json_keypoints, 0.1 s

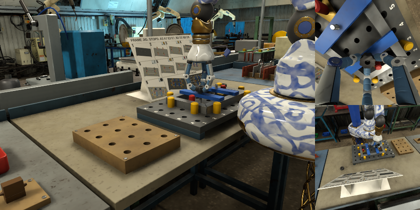R 295 -217 100, -1 0 -100, 45 89 -1, 32, tips 0 -26 146, 21 13 146, -19 9 146. Base. Camera 432 638 298, 2 -96 -29, -100 -1 -2
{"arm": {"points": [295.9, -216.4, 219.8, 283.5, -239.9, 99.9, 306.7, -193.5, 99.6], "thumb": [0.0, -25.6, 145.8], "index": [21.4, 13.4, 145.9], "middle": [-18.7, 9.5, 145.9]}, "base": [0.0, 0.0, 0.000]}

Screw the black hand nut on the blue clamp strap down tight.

{"arm": {"points": [295.0, -215.8, 219.6, 279.6, -226.8, 99.6, 309.0, -204.3, 99.5], "thumb": [0.0, -7.6, 137.8], "index": [-1.9, -1.3, 133.1], "middle": [5.4, -1.4, 131.9]}, "base": [-0.1, 0.0, 0.000]}
